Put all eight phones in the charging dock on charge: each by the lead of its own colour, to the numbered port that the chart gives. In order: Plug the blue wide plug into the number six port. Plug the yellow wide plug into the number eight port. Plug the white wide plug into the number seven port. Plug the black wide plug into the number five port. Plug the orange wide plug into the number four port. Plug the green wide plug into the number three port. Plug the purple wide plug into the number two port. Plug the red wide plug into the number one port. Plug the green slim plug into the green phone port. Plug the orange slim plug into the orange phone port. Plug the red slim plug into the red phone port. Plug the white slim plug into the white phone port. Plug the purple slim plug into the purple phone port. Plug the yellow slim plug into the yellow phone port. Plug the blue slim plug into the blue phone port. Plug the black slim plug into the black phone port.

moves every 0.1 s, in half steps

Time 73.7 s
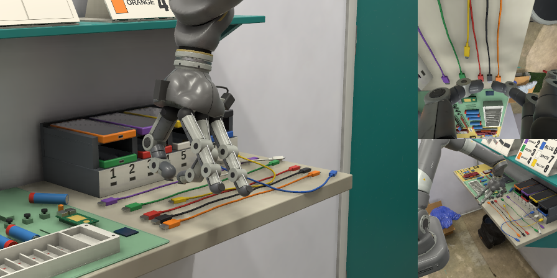C513 R485574505485597481570497429014t500480658i530622659m500518660r470624657e564454471

R491502478498488501500
R498500494
hold
hold
hold
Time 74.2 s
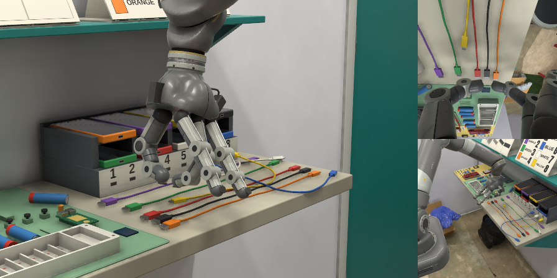C513 R483574502486597480574497433014t500480658i530622659m500518660r470624657e564454470

hold
hold
R503516501
R504532505498500501500
R505544507496500502500
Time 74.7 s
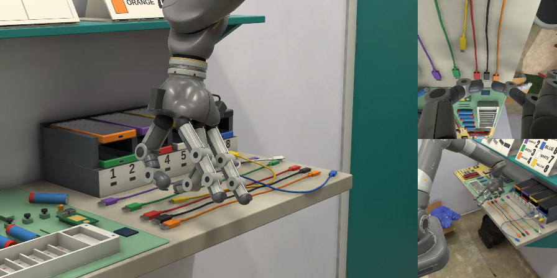C513 R484577502486597479574496433014t500480658i530622659m500518660r470624657e562456471

R505548507497500503500
R505540502
R502528499
R498514496
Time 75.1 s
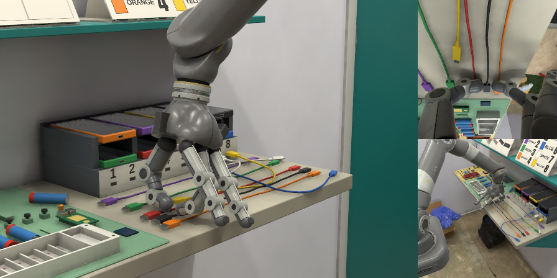C513 R484586503485596478574496433014t500480658i530622659m500518660r470624657e560460473

R496504495
R493502494
R493502494t500499501
hold
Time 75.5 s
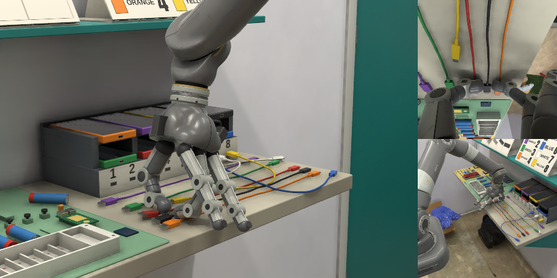C513 R483587502484596478574497433013t500481657i530622659m500518660r470624657e560461472

hold
hold
Rt500498502
hold
